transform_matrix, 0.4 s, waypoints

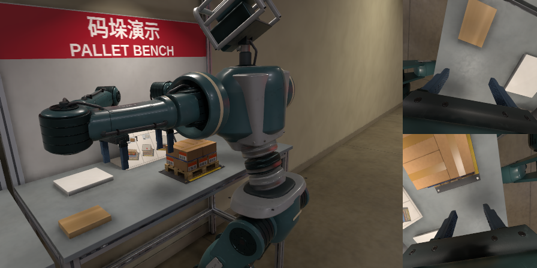R 291 131 148, 0 0 -100, -99 13 0, 60. L 300 330 150, 0 0 -100, 100 5 0, 91. Base. Camera -436 733 444, 65 -72 -26, -75 -66 -4
right matrix: -0.132 -0.991 0.003 0.291 -0.991 0.132 0.004 0.131 -0.004 -0.002 -1.000 0.148; gripper: 0.060
left matrix: -0.048 0.999 0.002 0.300 0.999 0.048 0.002 0.330 0.002 0.002 -1.000 0.150; gripper: 0.091
base: 0.000 0.000 0.000

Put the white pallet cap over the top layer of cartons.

right matrix: -0.132 -0.991 0.003 0.291 -0.991 0.132 0.004 0.130 -0.005 -0.002 -1.000 0.148
base: 0.009 0.067 -0.024
